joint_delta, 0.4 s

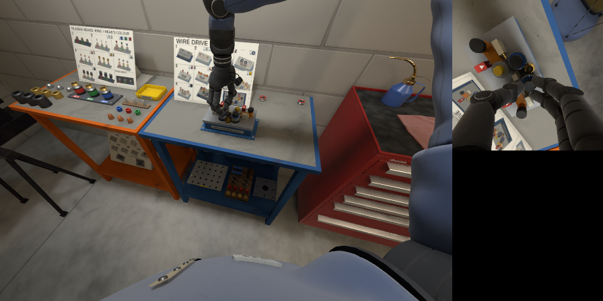R joints 121 23 -115 109 -69 23 44, 709 -38 117, 0 0 -100, -65 76 0, 11, tips 0 -17 176, 15 17 178, -15 16 178. Torso joints 605. Base. Camera 132 -9 535, 63 -4 -77, -7 -100 0

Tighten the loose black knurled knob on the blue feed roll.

R473510537499464485950489t500502499i500499500m500497499 B500500500
